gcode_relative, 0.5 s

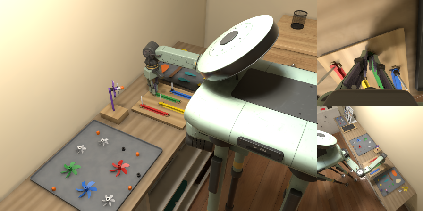R 667 -312 50, 0 0 -100, -31 -95 0, 14. Base. Camera -98 742 1041, 44 -62 -65, -84 -54 -5

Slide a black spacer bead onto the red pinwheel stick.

G91 G1 X0.2 Y0.2 Z0.4 A0.0 B0.0 C0.0 S28.0
